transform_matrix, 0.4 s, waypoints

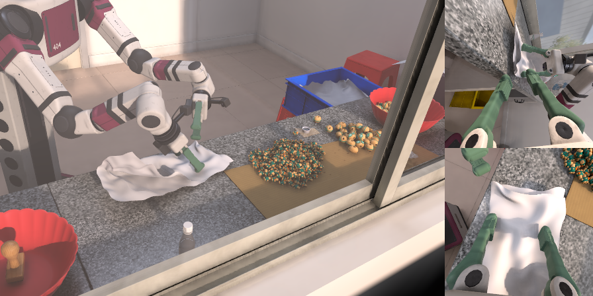R 592 -232 770, 34 42 -84, 80 -60 2, 79. L 577 -104 781, 17 -95 -24, 4 -24 97, 28. Camera 845 -1125 1433, -15 82 -56, 97 23 8
right matrix: 0.498 0.799 0.338 0.592 0.677 -0.601 0.425 -0.232 0.542 0.017 -0.840 0.770; gripper: 0.079
left matrix: 0.984 0.042 0.171 0.577 0.176 -0.239 -0.955 -0.104 0.001 0.970 -0.243 0.781; gripper: 0.028

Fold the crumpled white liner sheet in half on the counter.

right matrix: 0.497 0.798 0.343 0.593 0.679 -0.603 0.419 -0.232 0.541 0.024 -0.841 0.764
left matrix: 0.987 0.046 0.152 0.582 0.159 -0.233 -0.959 -0.126 -0.009 0.971 -0.238 0.780
